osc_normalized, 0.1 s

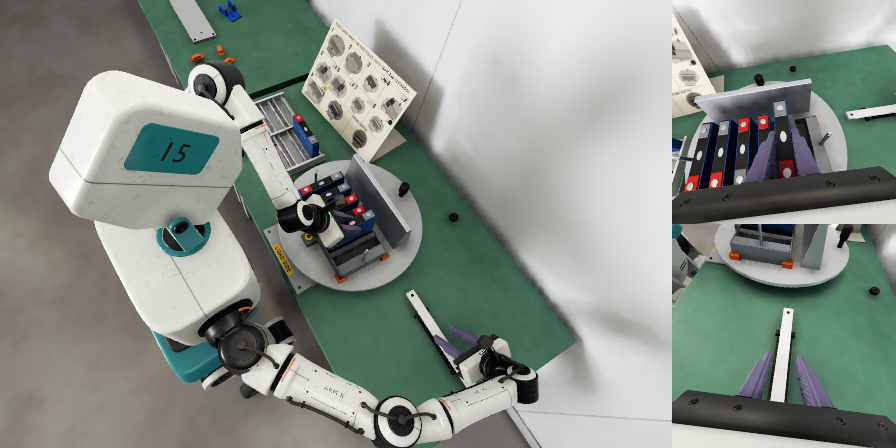R 495 -477 72, 7 57 -82, 99 -11 0, 44. L 440 -96 188, 63 -8 -77, -12 -99 1, 27. Base. Camera 106 -384 1096, 30 31 -90, 81 -59 6

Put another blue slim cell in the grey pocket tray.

[0.000, 0.000, 0.000, 0.000, 0.000, 0.000, 0.32, 0.002, -0.004, -0.014, 0.008, -0.004, 0.007, 1.00, 0.000, 0.000, 0.000]
